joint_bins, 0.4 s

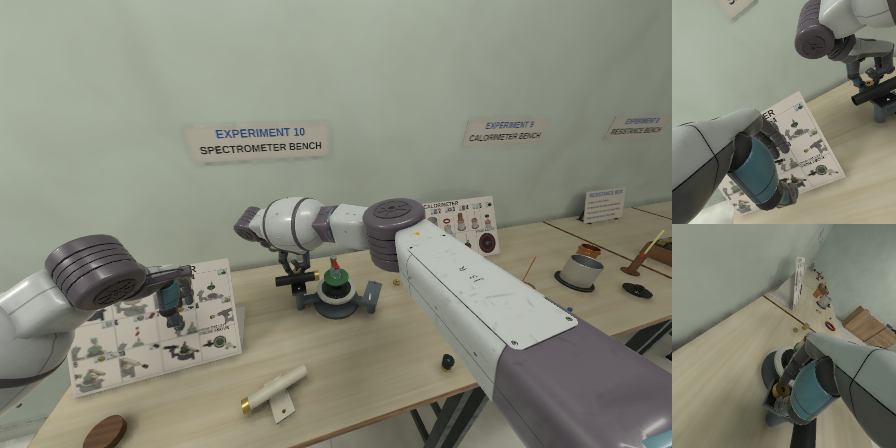R joints 98 1 -104 57 72 -105 139, 801 35 1005, -2 0 -100, 10 -99 0, 8, tips 19 39 153, 25 80 155, 9 54 95. L joints 45 58 -28 133 41 -100 61, 563 297 1117, 0 -1 -100, -96 -26 0, 52, tips 21 -22 153, 33 -94 154, 9 -95 154. Torso joints 549. Base. Head -9 29. Camera 144 -14 1556, 87 -13 -48, -15 -99 0

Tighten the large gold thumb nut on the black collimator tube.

128 128 128 128 128 128 128 34 126 117 130 127 139 130 128 128 128 128 128 128 128 128 128 128 112 128 128 128 128 128 128 128 128 128 128 128 128 128 128 128
